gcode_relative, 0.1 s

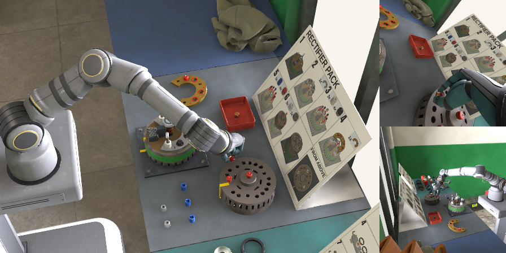R 589 -134 83, 0 0 -100, 90 43 0, 4, tips 13 27 104, 13 50 105, 5 38 53. Base. Camera 315 -1001 1279, 12 64 -76, 98 -21 -2

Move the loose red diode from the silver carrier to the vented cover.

G91 G1 X0.2 Y-0.2 Z-0.8 A-0.1 B0.1 C-0.3 S0.0
